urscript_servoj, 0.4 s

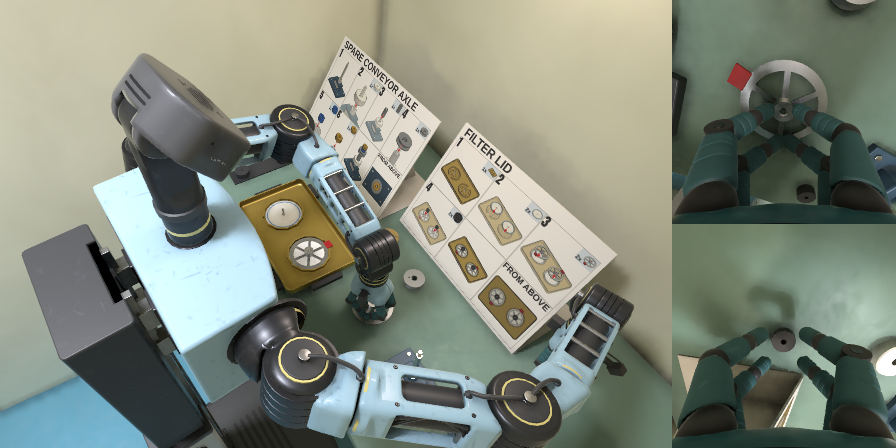R joints 80 49 -95 61 -89 75 6, 566 -388 40, 0 1 -100, -99 -11 0, 31, tips 19 -23 131, 19 23 131, -19 23 131, -19 -23 131. L joints 78 4 -104 96 -104 77 28, 343 -67 17, 0 0 -100, 40 -92 0, 15, tips 19 15 131, 19 -16 131, -19 -6 127, -19 6 127. Torso joints 750. Base. Camera -19 -445 967, 36 51 -78, 82 -58 0
servoj([1.3898, 0.8467, -1.6612, 1.0564, -1.5607, 1.3089, 0.1029]) # right
rq_move(185) # right
set_thumb([0.019, -0.023, 0.131]) # right
set_index([0.019, 0.023, 0.131]) # right
set_middle([-0.019, 0.023, 0.131]) # right
set_ring([-0.019, -0.023, 0.131]) # right
servoj([1.3646, 0.0768, -1.8164, 1.6789, -1.8099, 1.3406, 0.4918]) # left
rq_move(220) # left
set_thumb([0.019, 0.015, 0.131]) # left
set_index([0.019, -0.016, 0.131]) # left
set_middle([-0.019, -0.006, 0.127]) # left
set_ring([-0.019, 0.006, 0.127]) # left
set_torso([0.750])
set_base([0.000, 0.000, 0.0000])

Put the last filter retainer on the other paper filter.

servoj([1.3897, 0.8475, -1.6612, 1.0575, -1.5607, 1.3086, 0.1032]) # right
set_thumb([0.019, -0.024, 0.131]) # right
set_ring([-0.019, -0.022, 0.130]) # right
servoj([1.3869, 0.0889, -1.7962, 1.7080, -1.7933, 1.3606, 0.5047]) # left
rq_move(254) # left
set_thumb([0.019, 0.001, 0.125]) # left
set_index([0.019, 0.005, 0.121]) # left
set_middle([-0.019, 0.004, 0.123]) # left
set_ring([-0.019, -0.004, 0.123]) # left
